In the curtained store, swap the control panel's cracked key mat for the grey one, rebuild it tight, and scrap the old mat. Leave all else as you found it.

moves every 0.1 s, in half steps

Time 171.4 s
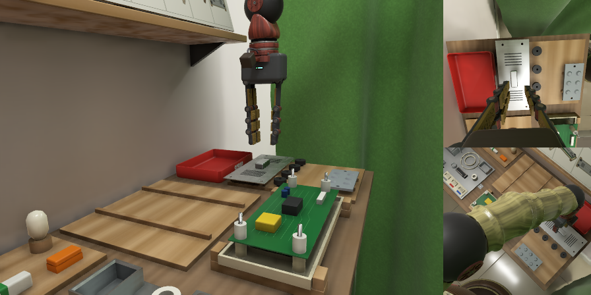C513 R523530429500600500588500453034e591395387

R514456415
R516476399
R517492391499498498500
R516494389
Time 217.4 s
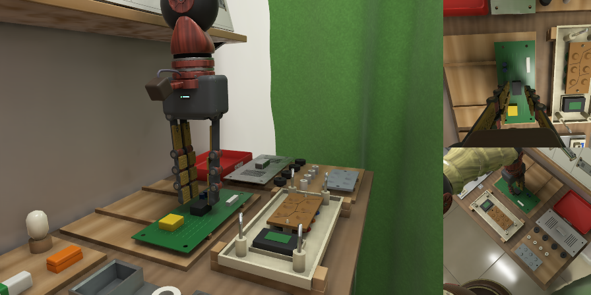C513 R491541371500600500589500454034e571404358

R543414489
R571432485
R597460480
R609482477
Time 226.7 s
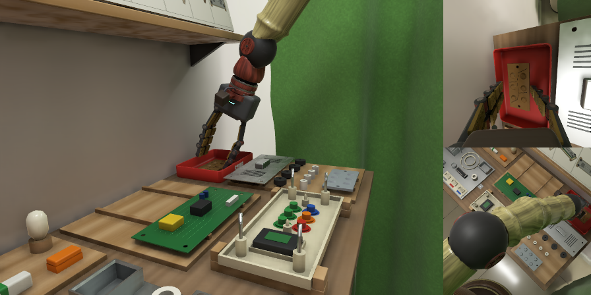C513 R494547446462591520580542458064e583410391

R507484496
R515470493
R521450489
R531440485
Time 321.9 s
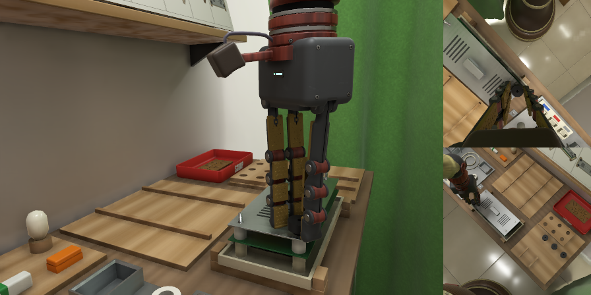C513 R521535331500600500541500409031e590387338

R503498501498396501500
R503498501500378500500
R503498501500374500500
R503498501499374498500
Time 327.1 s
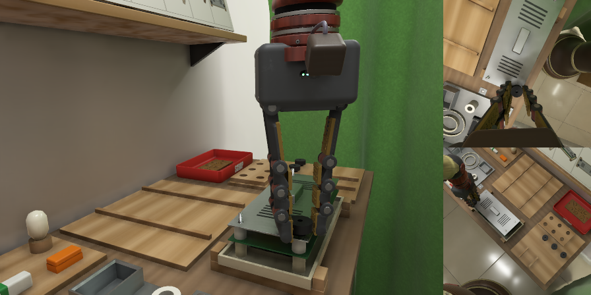C513 R521536331500600500600500495024e590387338

R499496503500542500500
R499496503500540500500
R499496503501546502500
R499496503501574502500
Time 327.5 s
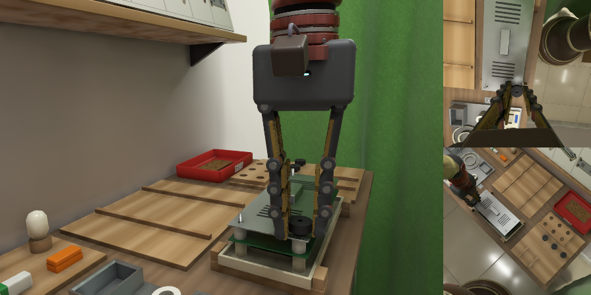C513 R521536331500600500593500463024e590387338

R499496503501600502500
R499496503500590500500
R500496504500564500500
R500496504501546502500
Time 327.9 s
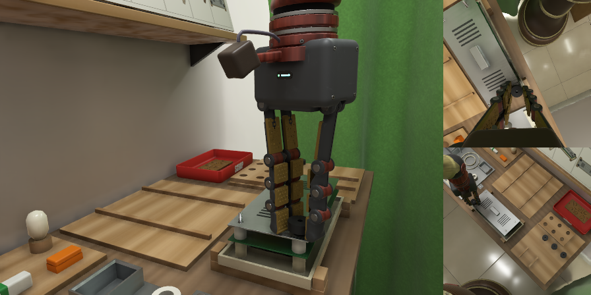C513 R521536331500600500559499419024e589387338

R500496504501542502500
R500496504501542502500
R500496504500538500500
R500496504500524500500
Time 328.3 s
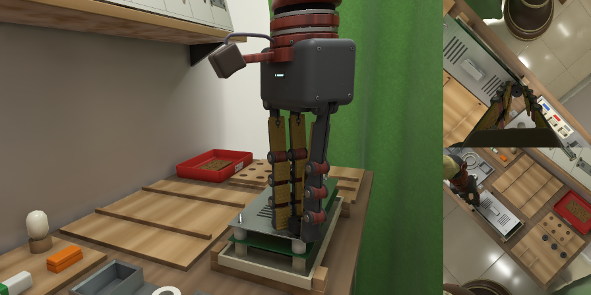C513 R521536331500600499534499406024e590387338

hold
hold
R501496502500500500500
hold
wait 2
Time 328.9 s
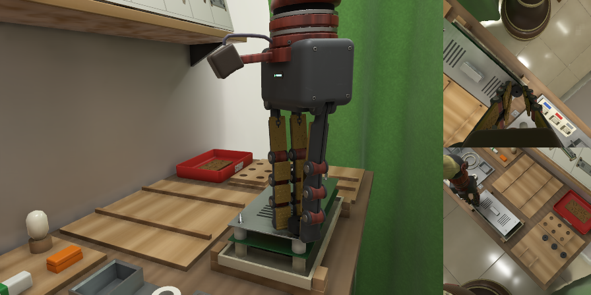C513 R521536331500600499532499405024e590387338

R501496502500500500500
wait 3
R501496502500500500509
R502496503500498500500
R502496503501494502500
R500496504501486502500
R500496504501470502500
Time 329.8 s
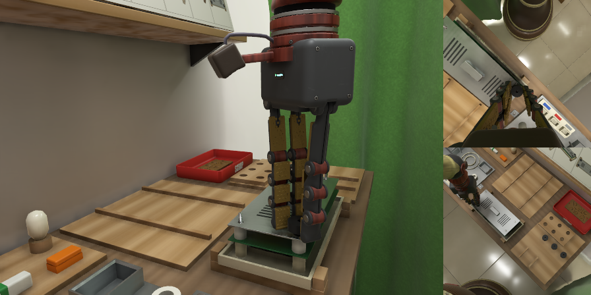C513 R521536331500600500536500407028e590387338

R502496503500434500500
R503498501499398498500
R503498501499378498500
R503498501498374501500
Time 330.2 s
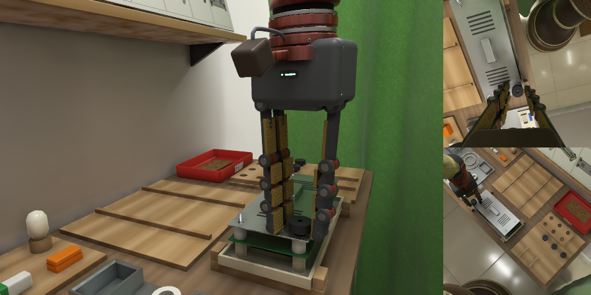C513 R521536331500600500584500446033e589387338

R503496501498374501500
R503496501500374500500
R501496502499372498500
R501498502499372498500
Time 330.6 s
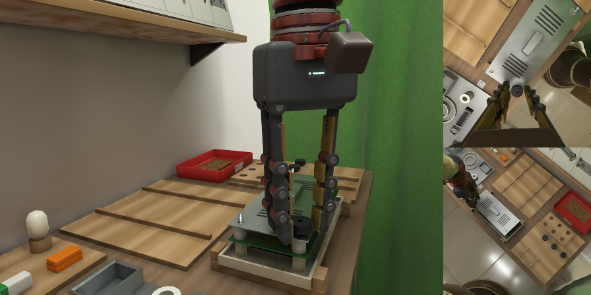C513 R521536331500600500595500532033e590387338

R501498502497374499500
R503498501498374501500
R503496501500374500500
R503496501500374500500
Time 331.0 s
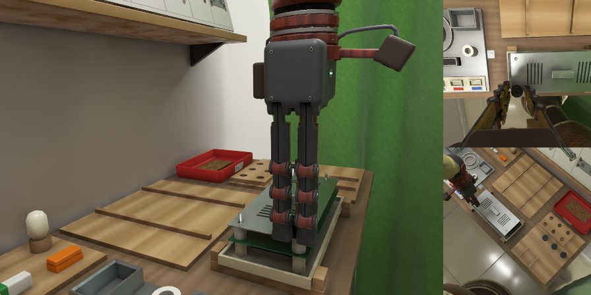C513 R521536331500600500534500594033e590387338

R501496502500374500500
R501498502497374499500
R501498502499374498500
R501498502500374500500
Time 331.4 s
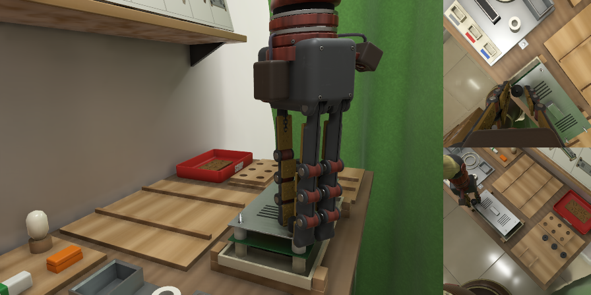C513 R521536331500600500448500585033e589387338

R503496501498372501500
R503496501498372501500
R501496502500374500500
R501498502500374500500
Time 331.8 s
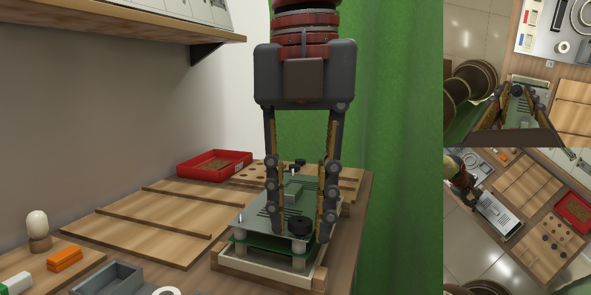C513 R521536331500600500403500523033e590387338

R501498502499374498500
R503496501497374499500
R503496501498374501500
R503496501498382501500
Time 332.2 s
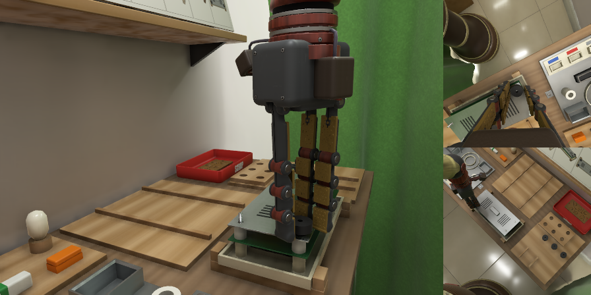C513 R521536331500600500428500430033e590387338

R503498501500422500500
R501496502500468500500
hold
hold
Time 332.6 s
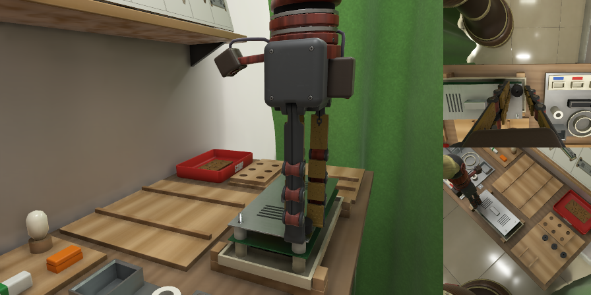C513 R521536331500600500457500410033e590387338

R503498501500502500489
R503498501500504500500
R501498502500514500500
R501496502500530500500
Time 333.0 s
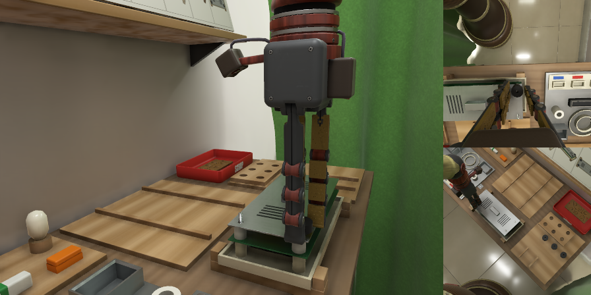C513 R521536331500600500453500412032e590387338

R501496502500566500500
R501496502501602502500
R502496503501622502500
R502496503500626500500
